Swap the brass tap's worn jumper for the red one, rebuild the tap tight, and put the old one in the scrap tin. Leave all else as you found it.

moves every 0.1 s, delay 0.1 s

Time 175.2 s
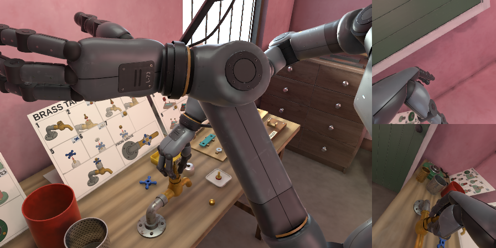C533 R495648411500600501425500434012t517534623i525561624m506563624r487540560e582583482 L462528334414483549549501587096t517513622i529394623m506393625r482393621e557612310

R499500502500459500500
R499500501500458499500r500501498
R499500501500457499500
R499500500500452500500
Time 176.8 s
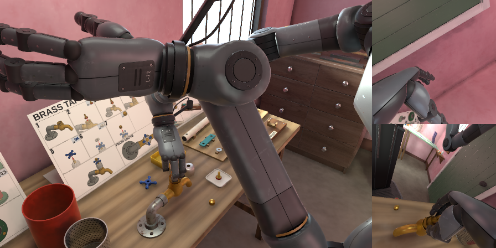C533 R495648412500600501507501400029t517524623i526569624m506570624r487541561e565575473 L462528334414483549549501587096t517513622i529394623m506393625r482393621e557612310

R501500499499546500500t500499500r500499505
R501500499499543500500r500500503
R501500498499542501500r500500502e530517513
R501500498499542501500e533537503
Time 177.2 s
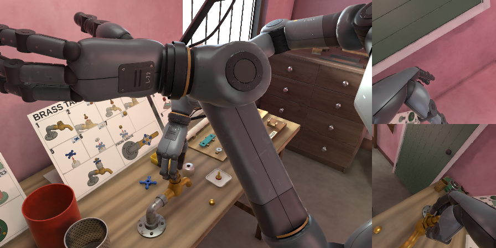C533 R495648412501600501444501417030t517523623i526570624m506570624r487540566e576576482 L462528334414483549549501587096t517513622i529394623m506393625r482393621e558612310

R501500498500545501500
R499499498500548501500
R498500499500551501500
R498500500501554501500
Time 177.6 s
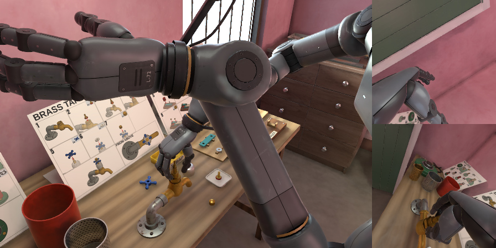C533 R495648411501600499404501472030t517523623i526570624m506570624r487540566e587593477 L462528334414483549549501587096t517513622i529394623m506393625r482393621e557611310

R498500499501556500500t500504500i500496500m500496500
R498500499501556500500e489532455
R498501500502556500500t500504500i500496500m500496500
R498501500502556500500t500503500i500496500m500496500
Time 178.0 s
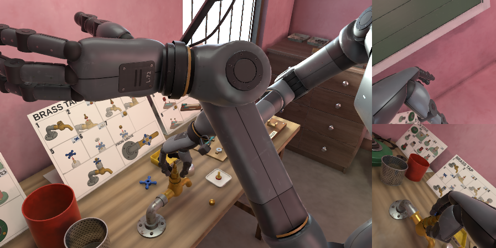C533 R495648411500600498409501542023t517527623i525567624m506567624r487540566e586605464 L462528334414483548549501587096t517513622i529394623m506393625r482393621e557612310

R499500499502545499500t500503500i500496500m500496500e481510454
R501499499502524499500t500503500i500496500m500496500
Rt500503500i500495500m500500499
R501500501501501500500t500503500i500499500m500500499
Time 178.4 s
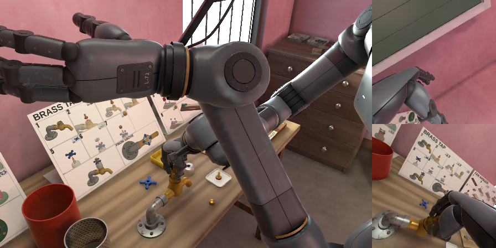C533 R494648411500600500443500582017t517530623i525563625m506565625r487540566e579610447 L462528333414483548549501587096t517513622i529394623m506393625r482393621e557611310

R501500500t500503501i500501500
R501500500501490500500t500501500i500497499m500499500
R501500500500469500500t500509497i499492498m500495498r500500498
R502500501500451500500t501514495i499490497m500492497r500500497e518486548
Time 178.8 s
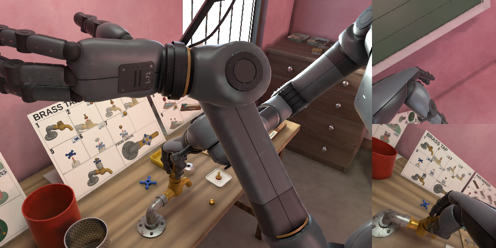C533 R494648410499600500433499574015t517532624i525562625m506565624r487540566e580610448 L462528333414483548549501587096t517513622i529394623m506393625r482393621e558611310

R503500501500445500500t501515494i499491497m500492497
R503499502500444500500t501516494i499491497m500492497r500500497
R502499502500444500500t501518494i499490497m500491497r500500497e508467545
R502499502500445500500t500517494
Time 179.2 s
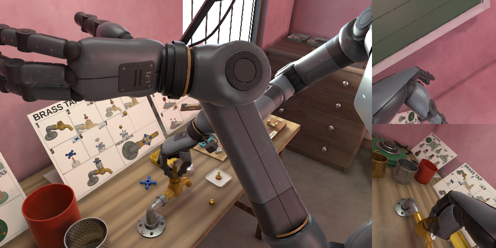C533 R495648411500600501400500493012t518534623i525560624m506564624r487540562e587598472 L462528333414483549549501587096t517513622i529394623m506393625r482393621e557612310

R501499502500446500500r500500497
R501500502499448500500
R500500503499453500500
R499500503500457500500t501516494r500501498
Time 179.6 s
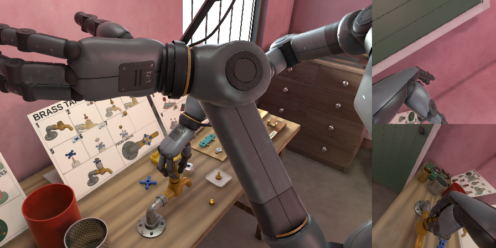C533 R495648411500600500433500426011t517534623i525560624m506564624r487540559e580581482 L462528334414483548549501587096t517513622i529394623m506393625r482393621e557612310

R498500502500457500500
R498500502500456500500
R498500501500454500500r500501499
R497500501500449500500
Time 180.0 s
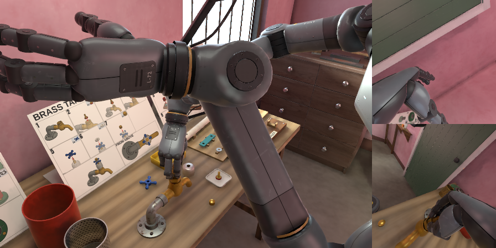C533 R495648412499600500491500400011t518534623i525559624m506564624r487542557e569576476 L463528334414483548549501587096t517513622i529394623m506393625r482393621e557612310

R497500500500446500500
R497500499501444499500
R497500498501444499500
R497500498501443500500e466490445
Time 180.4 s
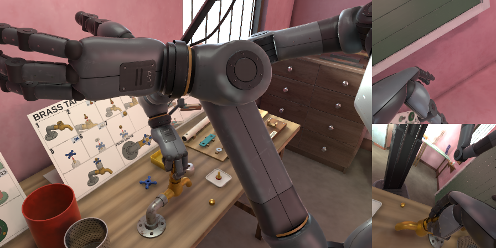C533 R495648412500600500566500425011t518534623i525559624m506563624r487542557e554576457 L462528334414483548549501587096t517513622i529394623m506393625r482393621e557612310

R498500497501450500500
R499500497501471500500
hold
Rt498516494i499492497r500501499
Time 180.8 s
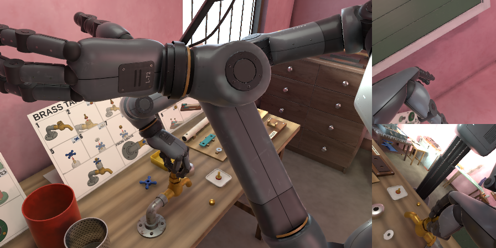C533 R494648413500600500592500462011t519534623i525559624m506563624r487542557e549573446 L462528333414483548549501587096t517513622i529394623m506393625r482393621e557611310

hold
hold
R500499497
R500498497
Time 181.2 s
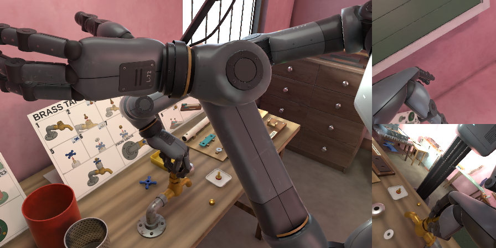C533 R494647412499600500592501462011t517534622i525559624m506564624r486543556e548573446 L462528334414483548549501587096t517513622i529394623m506393625r482393621e557612310

R500497497t501516495m500490496
R500496498
hold
hold
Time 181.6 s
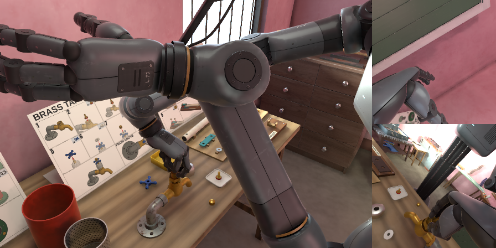C533 R494647412499600500592501462011t516534623i525558624m506564625r486543556e548573446 L462528334414483548549501587096t517513622i529394623m506393625r482393621e557612310

Rt501512496i500495498m500491496
Rt501510497i500497499m500492496
hold
hold
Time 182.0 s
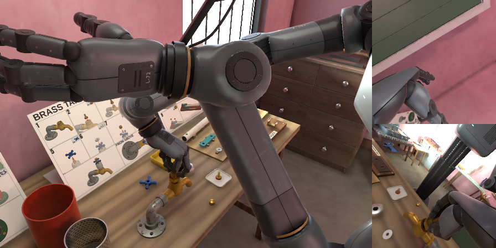C533 R494646412500600500593500462012t516533623i525559624m506564624r486543556e548573446 L462528333414483548549501587096t517513622i529394623m506393625r482393621e558611310

R500499499i500496499
hold
R500499500
R501498501
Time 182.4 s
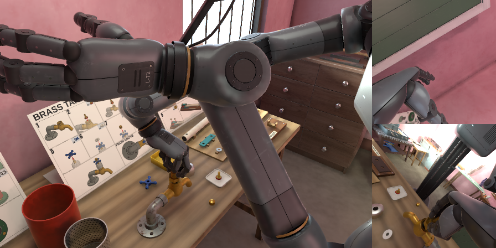C533 R494646412500600500592500462012t516533623i525559624m506564624r486543556e548573446 L462528333414483548549501587096t517513622i529394623m506393625r482393621e557612310

R501494502
R501488501500501500500
R503484499499505501500t501509497i500497499m500493497
R509486494499511504500t501511497i500496499m500492497
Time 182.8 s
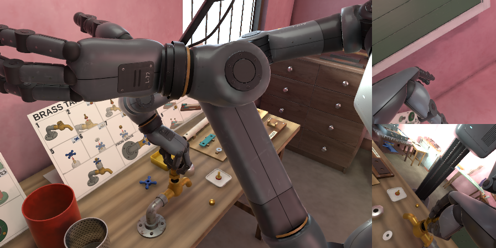C533 R495642412499600500591501459012t516533623i525559624m506564624r486543556e549572450 L462528333414483549549501587096t517513622i529394623m506393625r482393621e557612310

R515491492498516505500t502513496i500495498m500492496e518499537
R518495491497518506500t502515495m500491496e521501537
R517500491496518506500e523504533
R516503490496518506500
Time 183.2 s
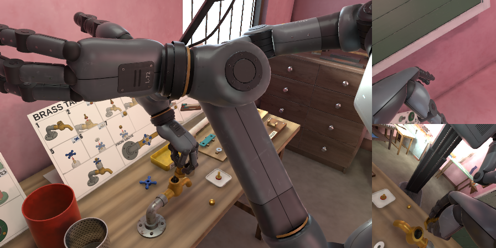C533 R501640408490599498578507438011t517533623i525558624m506564624r486543556e558572465 L462528334414483549549501587096t517513622i529394623m506393625r482393621e557612310

R514505491496518505500
R513508491495518505500
R512510493495518504500
R511511494495518503500
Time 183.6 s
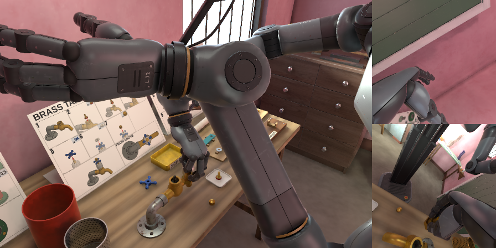C533 R506643404481598496558508419011t517533623i525558624m506564624r486543556e567576475 L462528333414483549549501587096t517513622i529394623m506393625r482393621e557612310

R510512494495518503500
R508513494496518502500
R507513495496518501500
R506514496495518500500e516506508
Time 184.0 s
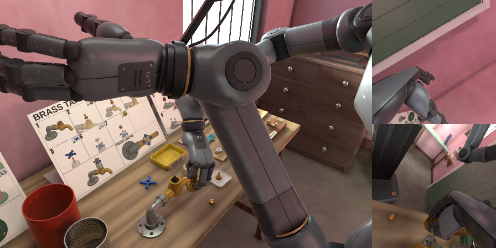C533 R509648402478597496536504407011t517533623i525558624m506564624r486543556e574578478 L462528334414483549549501587096t517513622i529394623m506393625r482393621e557612310

R506514497496518499500
R505515497496518498500
R504515497496518497500
R503515497497518496500
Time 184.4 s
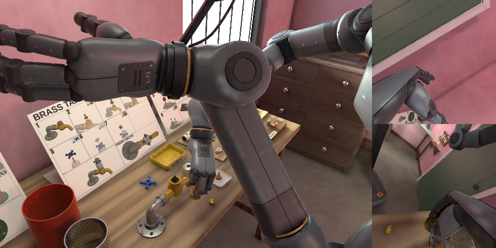C533 R512656401480598496506497400011t517533623i525558624m506564624r486543556e581583481 L462528334414483549549501587096t517513622i529394623m506393625r482393621e557612310

R502516497498518496500
R502517498499518495500
R502516499499518495500
R501517499499518494500
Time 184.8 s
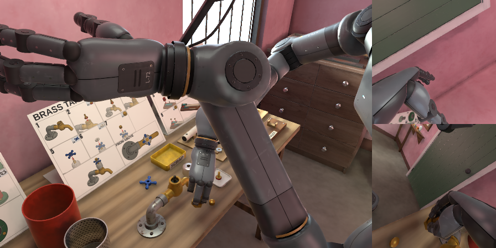C533 R513663400487599499479496402011t517533623i525558624m506564624r486543556e585588480 L462528333414483548549501587096t517513622i529394623m506393625r482393621e557612310

R500517499499518494500
R500518499500517495500
R500517499501514496500
R500513499501508498500
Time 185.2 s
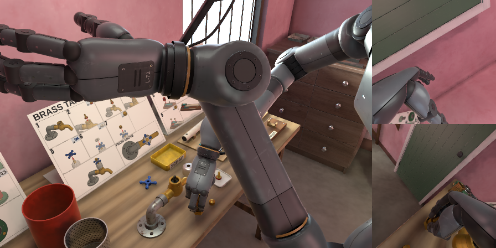C533 R513671400495600501455499410011t517533623i525558624m506564624r486543556e589596476 L462528334414483548549501587096t517513622i529394623m506393625r482393621e557612310

R500509500500503500500t500508498i500497499m500494498
R500505500500501500500t500501500i500499500m500499500
R500502500t500499500i500501500m500501500
Rt500499500i500502500m500502500
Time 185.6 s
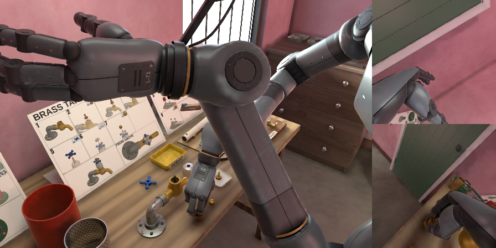C533 R513674400496600501453499412013t517532623i525559624m506564624r486543556e590597475 L462528334414483548549501587096t517513622i529394623m506393625r482393621e557612310

Rt500499500i500502500
Rt500498500i500503500m500502500
Rt500492500i501510500m500508500r500499503
Rt500492500i501510500r500498506
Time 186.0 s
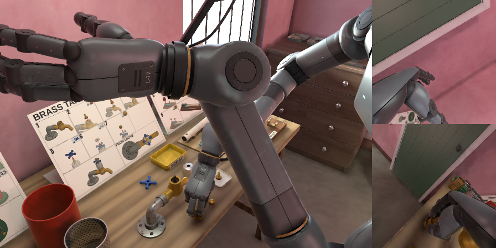C533 R513674400495600501453499412018t517530623i525562624m506567624r486543556e590597475 L462528333414483548549501587096t517513622i529394623m506393625r482393621e557612310

Rt500493500m500505500r500498507
R500499500m500499500r500498506
R500492500m500498500r500499505
R500483500i500501500m500499500
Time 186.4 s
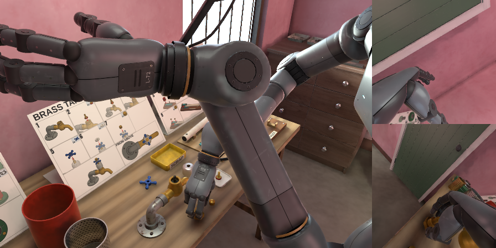C533 R513672400495600501453499412033t517522623i526571624m506572624r487540565e590597475 L462528333414483548549501587096t517513622i529394623m506393625r482393621e557612310

R501473500
R501467500500501500500
R499467501499506502500
R497472502498511504500t500501500i500499500m500499500
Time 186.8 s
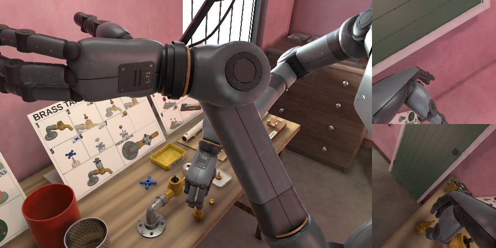C533 R513659400494600501450498414033t517522623i526572624m506572624r487540566e591594479 L462528333414483549549501587096t517513622i529394623m506393625r482393621e557612310

R494477505498515505500t500502500i500500501
R491480506498516506500t500501500
R489483508497517505500
R487485509497518503500t500505499i500497499m500497499r500500499
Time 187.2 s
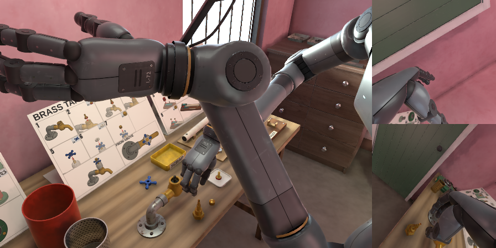C533 R509650402486599500431490428032t517523623i526572625m506571624r487540566e598597479 L462528334414483549549501587096t517513622i529394623m506393625r482393621e557612310

R485487510497518500500t500503500i500495499m500496500r500500501
R484489510497518498500t500502500i500497499m500499500r500501500
R482492511498517496500t500498501i500500501m500500501r500500501
R482495512499517494500t500499500i500501500
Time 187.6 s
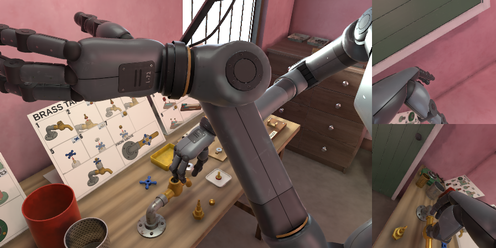C533 R503646406488599499416489447026t517526623i525568624m506568624r487541567e600601476 L462528334414483549549501587096t517513622i529394623m506393625r482393621e557612310

R482499511500516493500t500504500i500498500m500498500r500500499
R482505510500515493500t500501500i500499500m500499500r500500499
R488512507500511494500t500503500i500498500m500498500
R494517503500506497500t500499500m500499500r500500501
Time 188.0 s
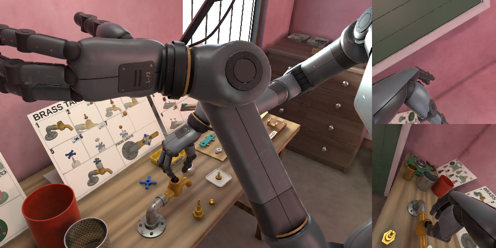C533 R496647411498600500405498468024t517527623i525568625m506568625r487540566e594604471 L462528333414483548549501587096t517513622i529394623m506393625r482393621e557612310

R499515501501503499500t500502500m500498500r500500501
R501510500t500501500i500498500m500498500
R500504500t500504500i500496500m500495500
R500502500i500496500m500495500
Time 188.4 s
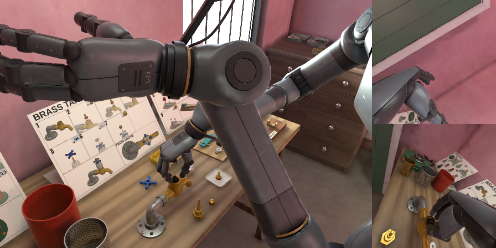C533 R495652411500600500404500472019t517529623i525565624m506565625r487540567e593606468 L462528334414483548549501587096t517513622i529394623m506393625r482393621e557612310

R500501500t500503500i500496500m500495500
Rt500503500i500496500m500495500
Rt500503500i500496500m500495500
Rt500503500i500495500m500495500
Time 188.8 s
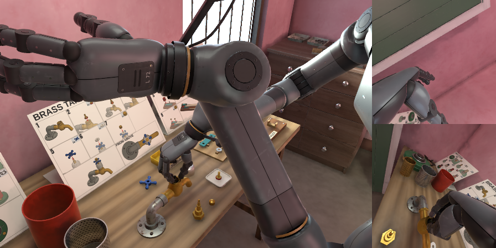C533 R495653411500600500404500471010t517533623i525560625m506558625r487540567e593606468 L462528334414483548549501587096t517513622i529394623m506393625r482393621e557612310

Rt500503500i500495500m500495500
Rt500503500i500495500m500495500
Rt500504500i500495500m500496500
Ri500495500
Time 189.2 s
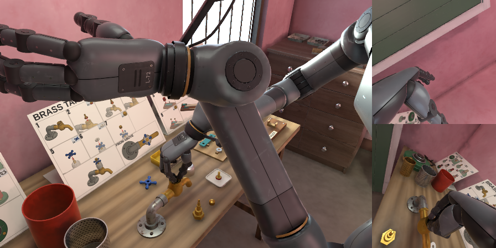C533 R495653411500600500404500471002t517536623i524555625m506553625r487540567e594606468 L462528333414483548549501587096t517513622i529394623m506393625r482393621e557612310

Rt500501500i500499499m500499499
Rt500504498i500498498m500497498r500500499
R500499500r500500497
R500492500
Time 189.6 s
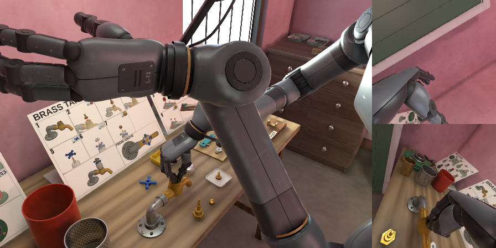C533 R495653411500600500404500471000t517537623i524554624m506551624r487540566e593606468 L462528333414483548549501587096t517513622i529394623m506393625r482393621e557612310

R500484501500500501500t501504499i500497499r500500497
R499481512500502506500r500500497
R498483525500505511500r500500497e520496513
R497492535500507514500t500505499r500500497
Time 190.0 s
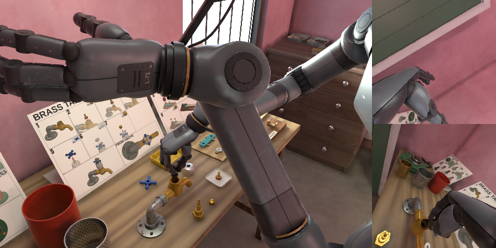C533 R494645416492600501404492475000t517537623i524554624m506551624r487540562e597604471 L462528333414483548549501587096t517513622i529394623m506393625r482393621e557612310

R497503539501508516500t500504499r500501498
R496512544500509515500t500505498r500501498
R494516547499510512500i500496499m500497499r500501498
R492519548498510504500t501506498r500501498
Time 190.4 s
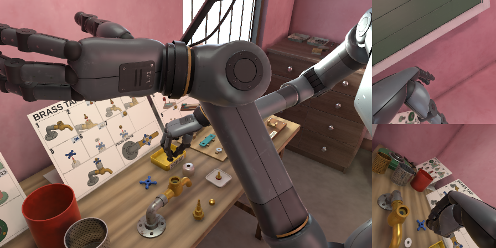C533 R491649435471596502405472487000t517538623i524554624m506551624r487542559e610607472 L462528334414483549549501587096t517513622i529394623m506393625r482393621e557612310

R492521548497510497500r500501498
R491521545497510491500
R491521541497509486500
R491520535497508485500
